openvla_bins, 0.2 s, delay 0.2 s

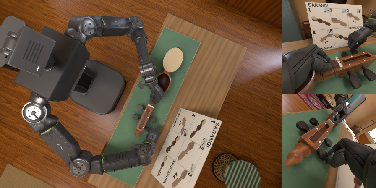R 61 214 1027, 8 8 99, 44 -90 4, 0, tips 9 33 103, 13 48 105, 5 37 57, -8 34 50, -18 34 46. L 70 45 1007, -25 66 71, -91 -42 7, 0, tips 17 -35 103, 15 -43 103, 6 -38 53, -8 -36 47, -18 -35 43. Base. Camera 1095, -1 -9 -100

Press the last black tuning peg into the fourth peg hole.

128 128 128 128 128 128 101 129 125 128 128 131 128 128 129 129 128 128 128 128 128 128 128 128 128 128 128 128 0 128 128 128 128 128 128 128 128 128 128 128 128 128 128 128 128 128 128
